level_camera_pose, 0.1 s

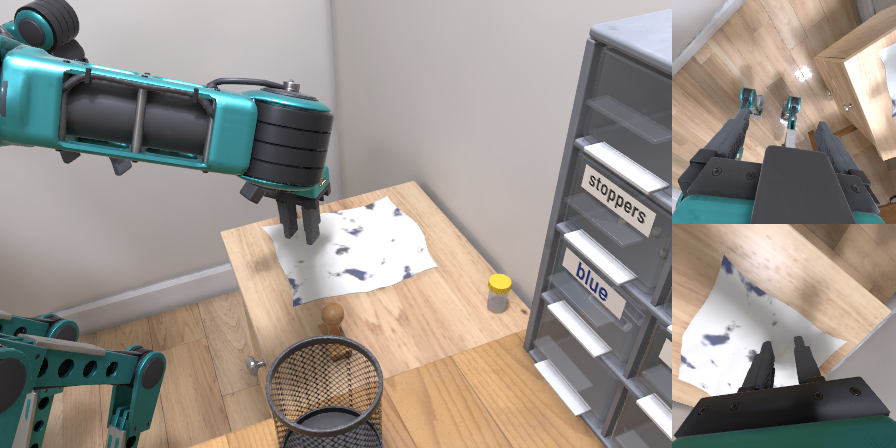R -89 590 750, 1 100 2, -89 0 45, 30. L -397 455 780, 0 100 0, 91 0 -41, 94. Camera 633, -3 61 79, 100 6 0
R478648437501600502411500545030 L401614445500600500591500459094

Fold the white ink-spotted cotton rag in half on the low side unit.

R487642436502600506411499545030
